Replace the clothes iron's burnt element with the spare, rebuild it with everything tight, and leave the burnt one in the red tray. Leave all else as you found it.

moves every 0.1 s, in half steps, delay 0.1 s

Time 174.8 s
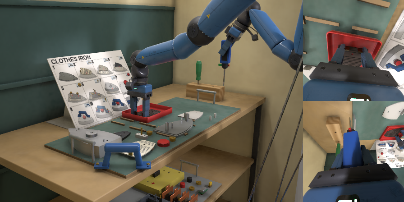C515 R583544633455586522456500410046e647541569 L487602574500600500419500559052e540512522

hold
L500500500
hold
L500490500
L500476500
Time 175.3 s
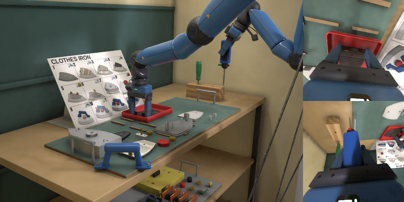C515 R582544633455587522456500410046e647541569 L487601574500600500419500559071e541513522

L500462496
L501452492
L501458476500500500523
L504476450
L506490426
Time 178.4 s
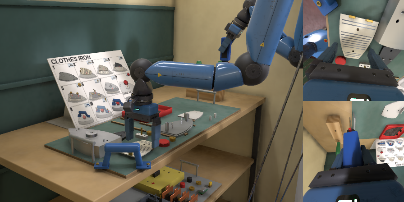C515 R582539633455586522456500410046e647536569 L492600494500600500419500559094e571535479

R500484498e502486498 Le500486500
hold
hold
hold
hold
L498510498
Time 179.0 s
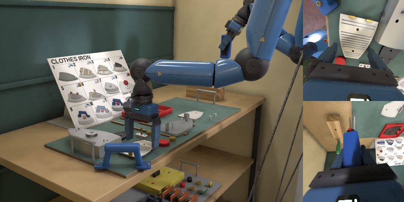C515 R582537633455586522456500410046e648535569 L492600494500600500419500559094e571533479

L496518496500500500460
L498512496500500500460
L500504498500500500460
L500500500500500500460
L500498500500500500490
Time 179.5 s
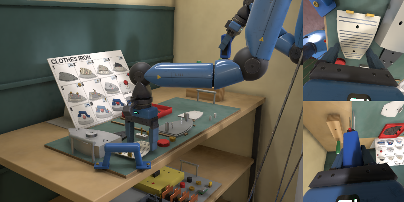C515 R582537633455587522456500410046e647535569 L492602493500600500419500559082e570533479

L500498500500500500490
L500496500500500500490
L500486498
L500476498
L500482498
hold
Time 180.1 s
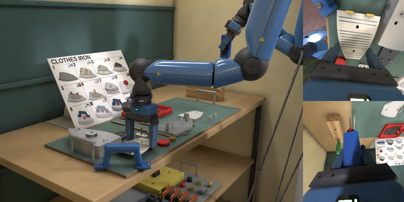C515 R582537633455586522456500410046e647535569 L492599493500600500419500559082e570533479

L502498500
hold
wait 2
L500484500
L500466500
L504456504
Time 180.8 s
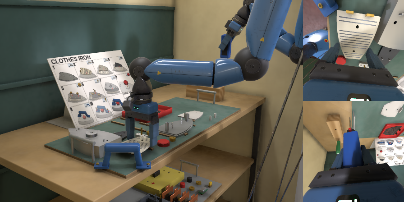C515 R582537633455587522456500410046e647535569 L492597493500600500419500559082e571533479

L509454513
L523466533500502500500
L536484552
L549494570500502500500
L557496581500502500500
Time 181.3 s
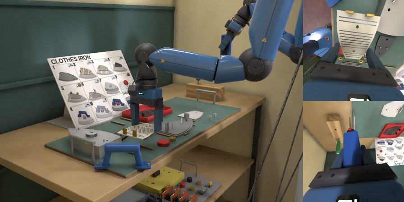C515 R582537633455587522456500410046e647535569 L498588502500600500420500560082e576534480

L559498585500502500500
L559500587502502500500
L558500589502504500500
L560500591
L562500589500502498500
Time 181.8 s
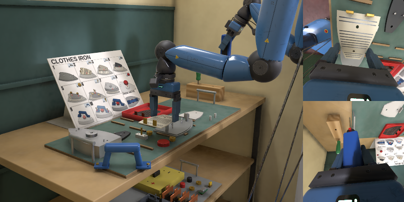C515 R582537633455587522456500410046e647535569 L514588526499600499421500562082e581534482

L561500585500502498500
L554506574502502498500
L541512561502502500500
L524520537
L510522515
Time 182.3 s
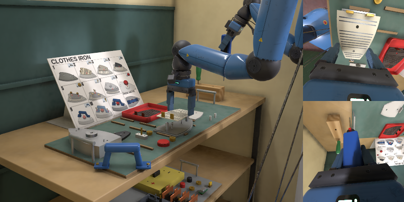C515 R582537633455587522456500410046e647535569 L528590546499600499423500563082e580534486

L504516502
L500504500
hold
hold
hold
L500502498
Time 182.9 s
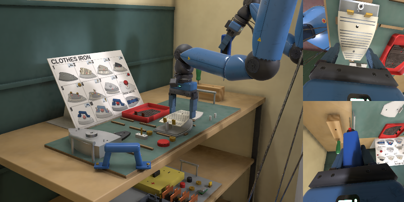C515 R582537633455586522456500410046e647535569 L529593547500600500423500563082e580534486

L498506498
L498506498
L498506498
L500506498
L500506498
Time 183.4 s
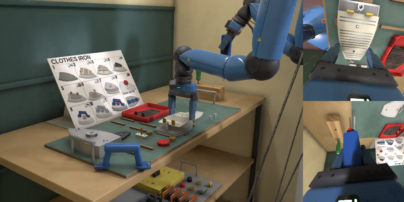C515 R582537633455587522456500410046e647535569 L529595547500600500423500563082e580534486

hold
hold
hold
L500502500
L500504500
L498504500
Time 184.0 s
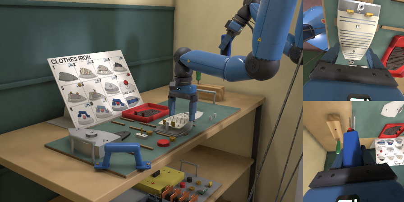C515 R582537633455586522456500410046e647535569 L529596547500600500423500563082e580534486

L498504500
L498504498
hold
hold
L500506498
L500512498
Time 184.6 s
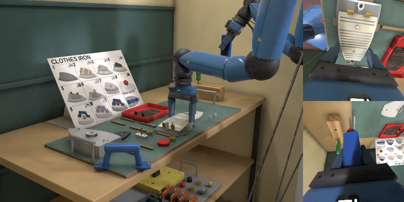C515 R583537633455586522456500410046e647534569 L528597547500600500423500563082e580534486

L500516496
L500516496
L500516496
L498514496
hold
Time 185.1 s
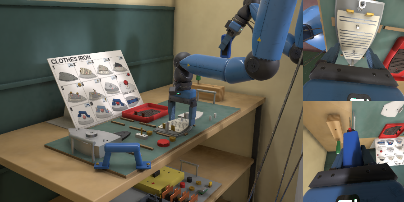C515 R582537633455587522456500410046e647535569 L529601547500600500423500563082e580534486

hold
hold
L498502498500500500514
hold
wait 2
L500500498
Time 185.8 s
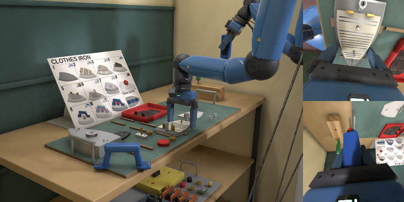C515 R582537633455586522456500410046e647535569 L528602547500600500423500563094e580534486

hold
L502490498
L500474498
L500458502
L503448506
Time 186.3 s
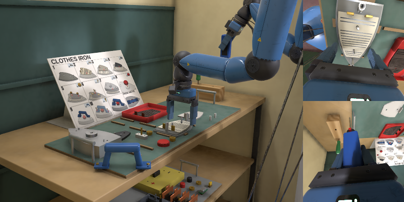C515 R582537633455586522456500410046e647535569 L528597547500600500423500563094e580534486

L510452521
L519470542
R502498500 L531486564500498500500
L539496583500496500500
L542502593500496498500
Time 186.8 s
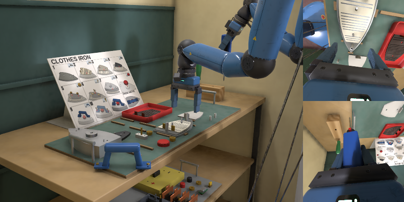C515 R583537633455586522456500410046e647535569 L535590561499600500422500562094e578533493

L543504599500496498500
L540504593500496500500
L534504578
L526518557502498500500
L516538536
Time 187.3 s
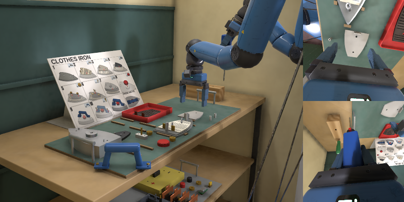C515 R583537633455587522456500410046e647535569 L545592583500600499420500560094e575527509

L508546517
L501540506
L498524502
L498508498
L500502498
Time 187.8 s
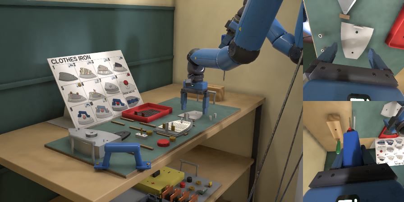C515 R582537633455587522456500410046e648535569 L546601586500600500420500560094e574526513

hold
hold
L500512500
L500522498500498500460
L500516498500498500460
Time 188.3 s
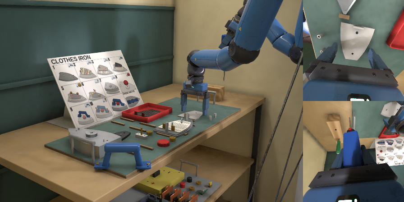C515 R583537633455586522456500410046e648535569 L546604586500600500419500559094e574526513

L500504500500500500460
L500500500
L500500498500500500460
L500500498500500500490
L500498498500500500490
L500486500500500500490
